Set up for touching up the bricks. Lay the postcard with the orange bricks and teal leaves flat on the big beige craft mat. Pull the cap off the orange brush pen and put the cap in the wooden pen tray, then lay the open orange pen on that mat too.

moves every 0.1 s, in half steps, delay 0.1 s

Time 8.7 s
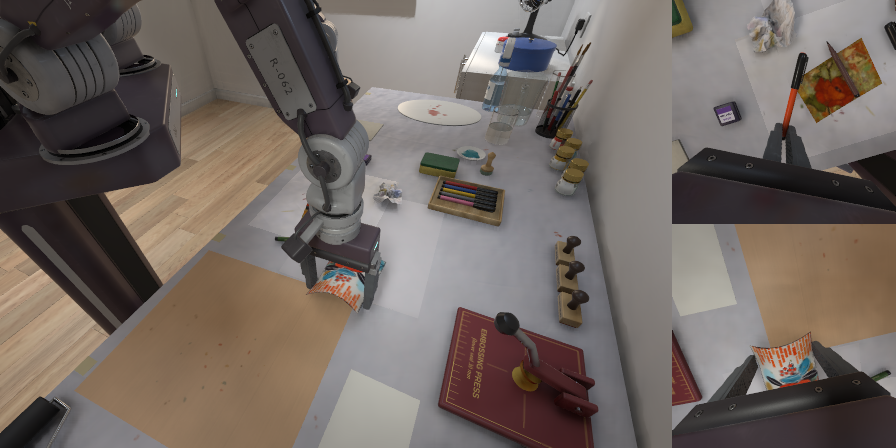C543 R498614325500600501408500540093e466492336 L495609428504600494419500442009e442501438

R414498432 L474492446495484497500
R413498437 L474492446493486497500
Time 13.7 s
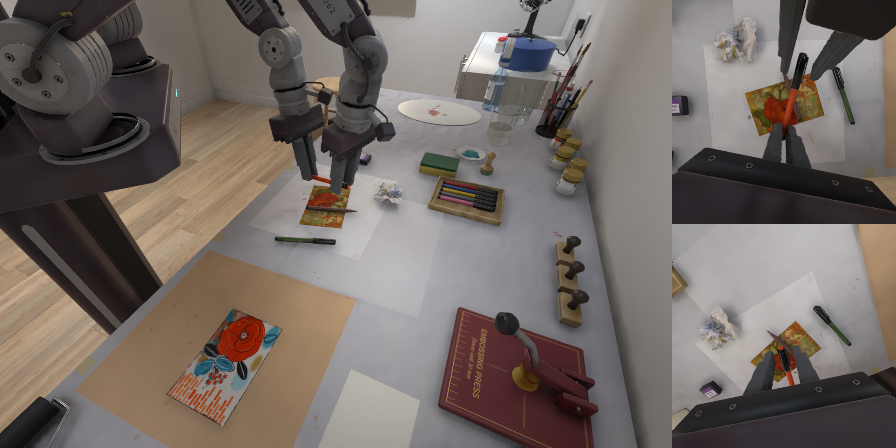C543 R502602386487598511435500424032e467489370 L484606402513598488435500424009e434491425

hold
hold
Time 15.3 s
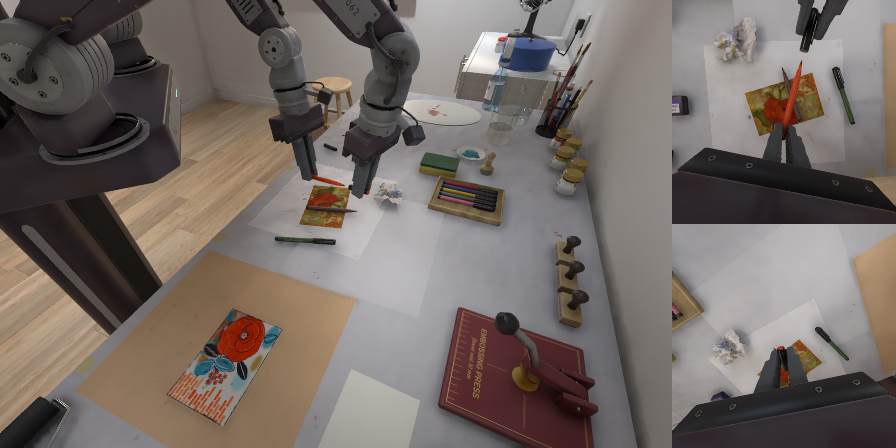C543 R512599378486598511435500424014e471493365 L484606402513598488435500424009e434491425

R513500503499496494500
R526500509496492491500
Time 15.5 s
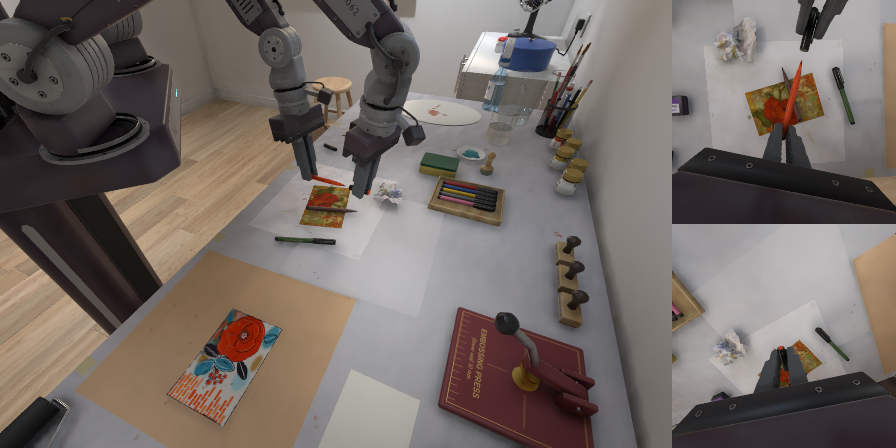C543 R512599378487599511436500423014e470493365 L484606402513598488435500424009e434491425

R548504512494488483500
R567506517495484477500
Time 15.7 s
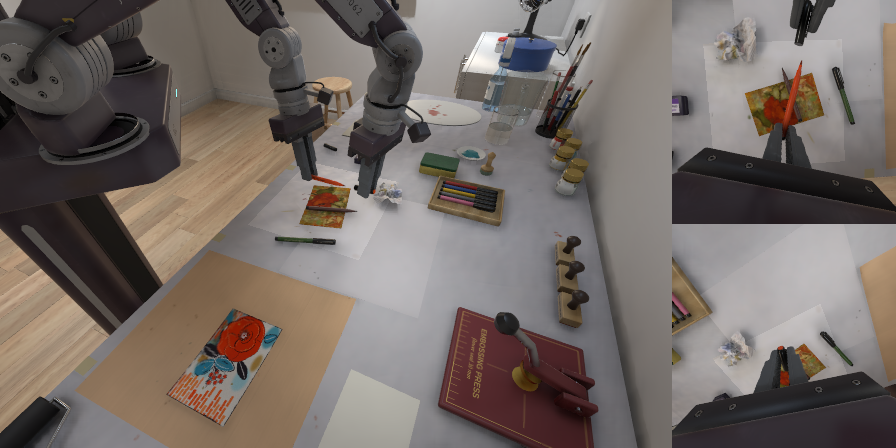C543 R516600379491599509439501421014e471494366 L484606402513598489435500424009e434491425

R577506518494480473500
R582506520496478470500
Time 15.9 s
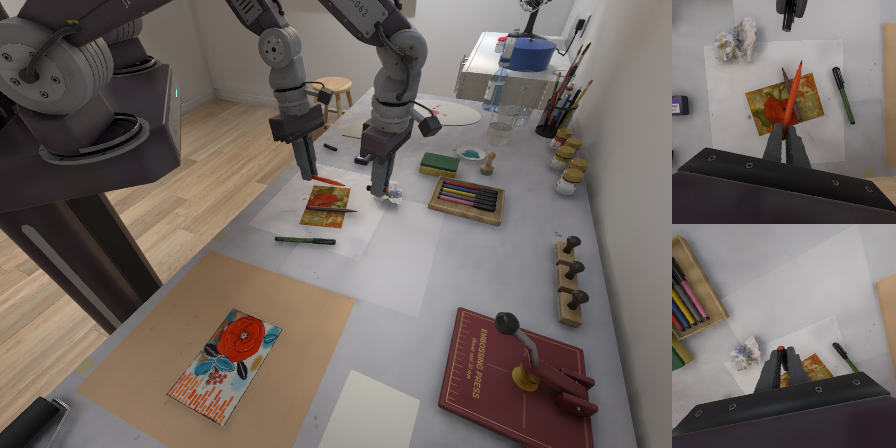C543 R524601381499600507444505417014e472496368 L484606402513598488435500424009e434491425

R584506521497480468500
R587506523497480468500
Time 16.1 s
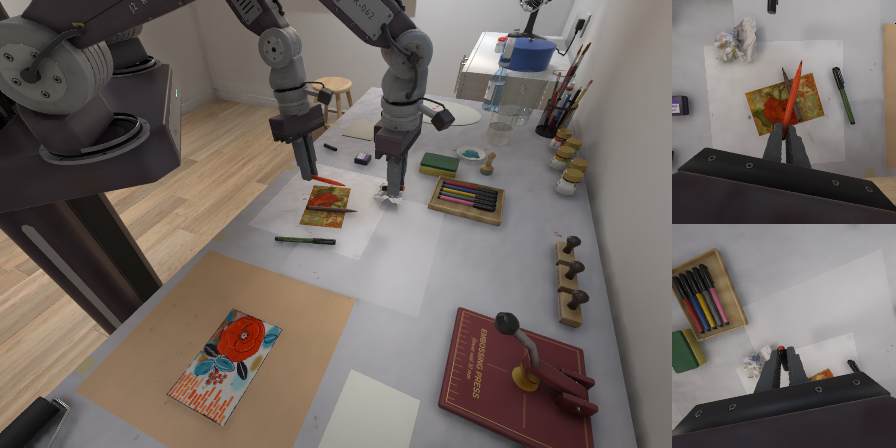C543 R533602383508600506452509413014e473499369 L484606402513598488435500424009e434491425

R587504523499480465500
R587504525501480465500
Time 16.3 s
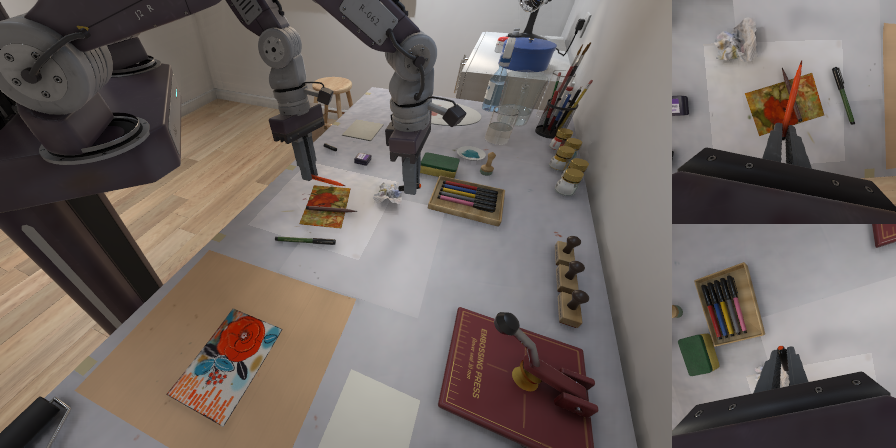C543 R542603385519598506459513410014e474503371 L484606402513598488435500424009e434491425

R587504525503482467500
R583506523504484469500
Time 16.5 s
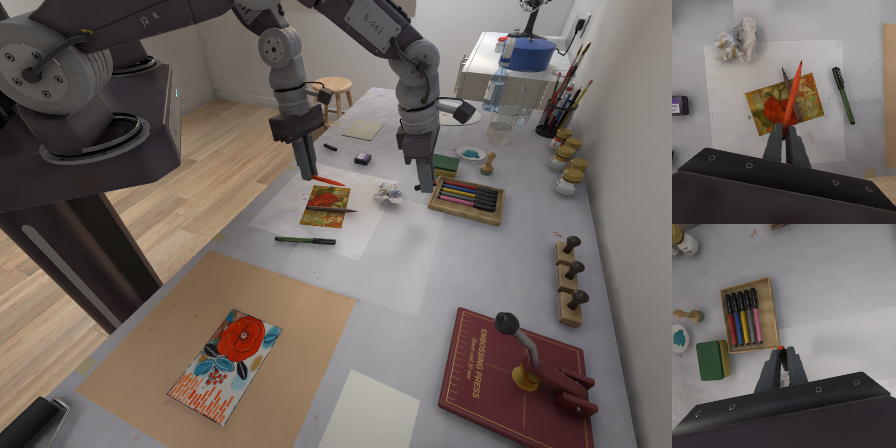C543 R551603388530595508468518407014e476506371 L484606402513598488435500424009e434491425

R569512518502486473500
R552520516502490479500
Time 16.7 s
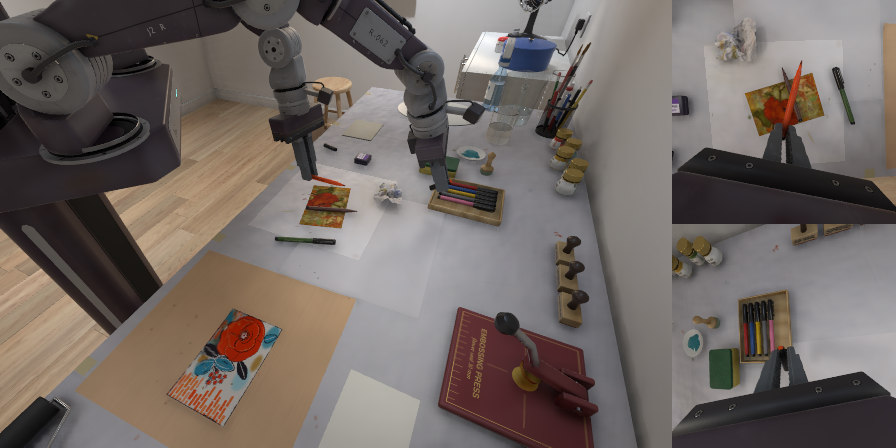C543 R560604390539592511475522406014e477512372 L484606402513598488435500424009e434491425

R537534511
R522542508501498496500
